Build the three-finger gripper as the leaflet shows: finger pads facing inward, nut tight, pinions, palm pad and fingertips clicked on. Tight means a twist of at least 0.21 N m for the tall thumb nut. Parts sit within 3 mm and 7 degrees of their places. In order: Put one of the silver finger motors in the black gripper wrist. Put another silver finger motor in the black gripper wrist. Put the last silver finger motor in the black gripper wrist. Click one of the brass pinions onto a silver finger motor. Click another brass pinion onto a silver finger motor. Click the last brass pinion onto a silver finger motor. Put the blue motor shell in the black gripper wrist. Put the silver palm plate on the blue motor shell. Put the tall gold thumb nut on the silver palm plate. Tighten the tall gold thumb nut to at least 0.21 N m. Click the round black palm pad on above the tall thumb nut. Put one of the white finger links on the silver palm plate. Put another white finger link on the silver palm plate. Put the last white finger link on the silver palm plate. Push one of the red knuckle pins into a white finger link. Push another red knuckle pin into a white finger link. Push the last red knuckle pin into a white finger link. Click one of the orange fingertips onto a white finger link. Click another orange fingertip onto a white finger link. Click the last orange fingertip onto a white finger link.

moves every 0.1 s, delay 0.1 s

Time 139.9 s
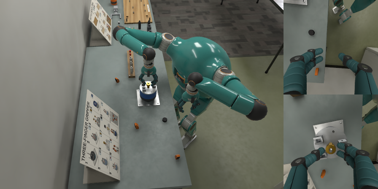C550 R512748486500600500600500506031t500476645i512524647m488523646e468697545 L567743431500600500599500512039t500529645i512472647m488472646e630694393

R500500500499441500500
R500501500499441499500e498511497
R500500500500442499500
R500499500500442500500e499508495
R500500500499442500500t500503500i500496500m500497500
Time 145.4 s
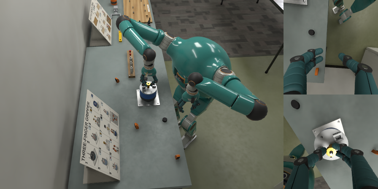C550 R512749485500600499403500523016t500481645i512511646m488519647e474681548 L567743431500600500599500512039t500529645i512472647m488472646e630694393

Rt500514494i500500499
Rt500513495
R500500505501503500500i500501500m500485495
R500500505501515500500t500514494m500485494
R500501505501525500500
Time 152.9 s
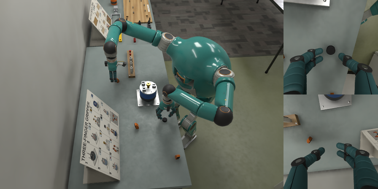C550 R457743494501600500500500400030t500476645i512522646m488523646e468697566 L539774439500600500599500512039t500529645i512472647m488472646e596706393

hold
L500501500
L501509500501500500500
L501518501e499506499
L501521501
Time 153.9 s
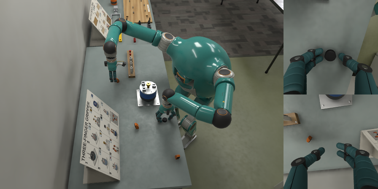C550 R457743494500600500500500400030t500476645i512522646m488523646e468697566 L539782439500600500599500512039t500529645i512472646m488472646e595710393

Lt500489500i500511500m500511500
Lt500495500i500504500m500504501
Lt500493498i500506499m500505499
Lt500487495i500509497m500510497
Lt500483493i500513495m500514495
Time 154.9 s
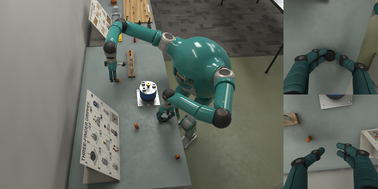C550 R457743494500600500500500400030t500476645i512522646m488523646e468697566 L539782439500600500599500512020t500518644i512482645m488480646e595710393

L500491500
L500486500t500489496m500510497
L500483500
L500488499
hold
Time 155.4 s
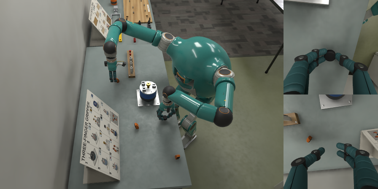C550 R457743494500600500500500400030t500476645i512522646m488523646e468697566 L539776439500600500599500512021t500519645i512483646m488480646e596707393

L500499500
hold
L499496501
L497478504
L495459510e495476508
L489455521
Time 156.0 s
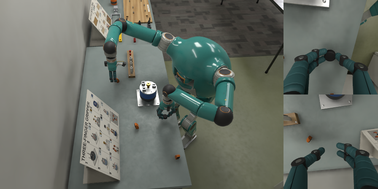C550 R457743494500600500500500400030t500476645i512522646m488523646e468697566 L539771440500600501599500512021t500519645i512483646m488480646e596705393

L483461530501500501500
L479469537t500488495m500511496
L478475541502500500500
L477478544502500501500e465486527
L476478544t500488496e467484530
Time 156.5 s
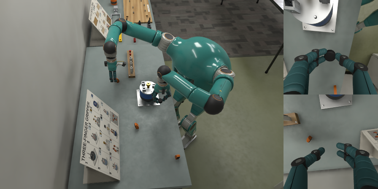C550 R457743494500600500500500400030t500476645i512522646m488523646e468697566 L529751457499600502599501512020t500519645i512482646m488480646e582694403

L476478544502500501500e468486533
L476480544502500501500e471489533
L477487541502500502500e474492532
L480495535e478496528
L489500521t500486495i500509498m500513496e487499517
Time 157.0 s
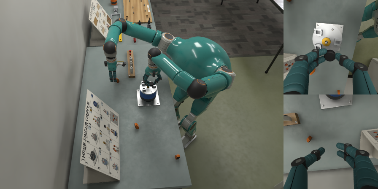C550 R457743494500600500500500400030t500476645i512522646m488523646e468697566 L516741481497600505599502512021t500519645i512482646m488480646e565688421

Le497499505
L500500500
Lt500487495
L500501500
L500506499501500500500
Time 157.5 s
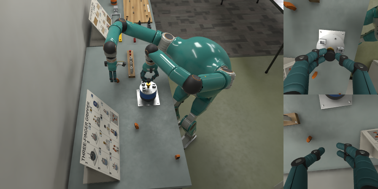C550 R457743494500600500500500400030t500476645i512522646m488523646e468697566 L513741486496600506599503512020t500518645i512482646m488480646e562687425

L500510498502500500500t500488496i500508497m500512496
L500511498
L500508499
L500504500i500507498
Lt500491497i500505499m500510497
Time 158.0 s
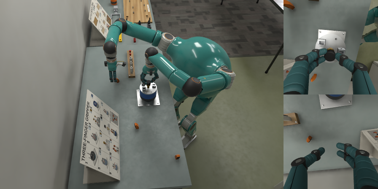C550 R457743494500600500500500400030t500476645i512522646m488523646e468697566 L513745485496600508599503512020t500519645i512483646m488480646e562690424

hold
Li500505498
L500501500
L500503500
L500505500
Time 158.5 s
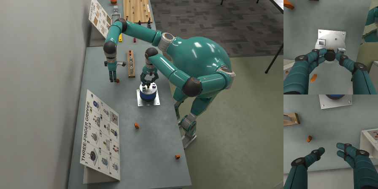C550 R457743494500600500500500400030t500476645i512522646m488523646e468697566 L513745486496600508599503512021t500519645i512482646m488480646e562690424

L500505500
L500506500t500490496i500507498
L500506500500500499500t500488495i500508497m500512496
Lt500486495i500509497m500513496
Lt500485494i500510497m500515495
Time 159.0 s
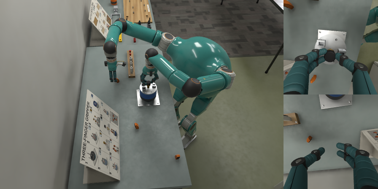C550 R457743494500600500500500400030t500476645i512522646m488523646e468697566 L513747486496600508599503512020t500519645i512482646m488480646e562691423

Lt500484494i500510497
L500504499
L500500499
L500497499
L500497499
hold
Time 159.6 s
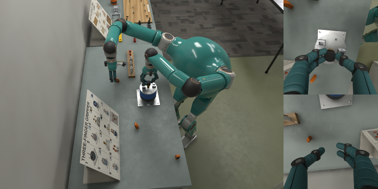C550 R457743494500600500500500400030t500476645i512522646m488523646e468697566 L513746486497600508599502512020t500519645i512483646m488480646e562691424

hold
Lt500492497i500505498m500507498
Lt500501500i500501500m500501500
Lt500502500i500499500m500499500
Lt500502500i500497500m500498500
Lt500503500i500496500m500497500
Lm500497500
Lm500499500
Lt500502500i500498500
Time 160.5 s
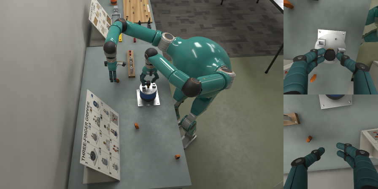C550 R457743494500600500500500400030t500476645i512522646m488523646e468697566 L513746485497600508599502512029t500523645i512478647m488476646e562690424

L501492500500499500500t500502500i500498500
L503479498500497500500i500498500m500499500
L512474493500489500500t500499500i500501500m500501500
L526480484499476500500t500499500i500501500e526479485
L536486478499467499500e534478480
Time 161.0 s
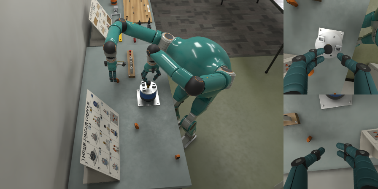C550 R457743494500600500500500400030t500476645i512522646m488523646e468697566 L515739484496600508598502520032t500525645i512476647m488476646e564687423

L539490477499465499500e537481479
L538491476499465498500e538484481
L538490476499464498500e540485483
L538490477499464498500
L538491477500465498500e536498482
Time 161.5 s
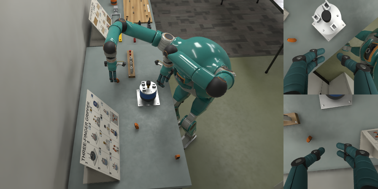C550 R457743494500600500500500400030t500476645i512522646m488523646e468697566 L536732472495600503566501575030t500524645i512477647m488477646e585676412

L538491477500465498500
L538491476500464498500e538503484
L537490477500464498500e539505486
L537490477500465498500e543503489
L537490477500465498500e543506490
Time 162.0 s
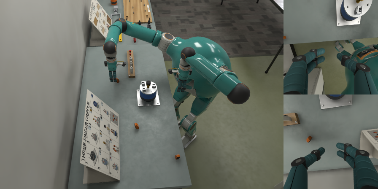C550 R457743494500600500500500400030t500476645i512522646m488523646e468697566 L559727458497600500498500600030t500524645i512477647m488477646e607677403

L538490477500464498500e544510491
L538491476501464498500
L538490476501465498500
L529493482500473498500e532513497
L513497492500487499500
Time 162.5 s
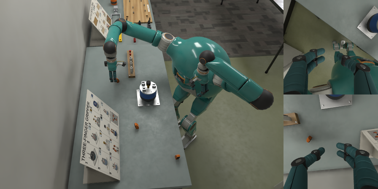C550 R457743494500600500500500400030t500476645i512522646m488523646e468697566 L580721445499600501437499578030t500524645i512477647m488477646e633682399

hold
hold
L500500500
B499499496
B497494483
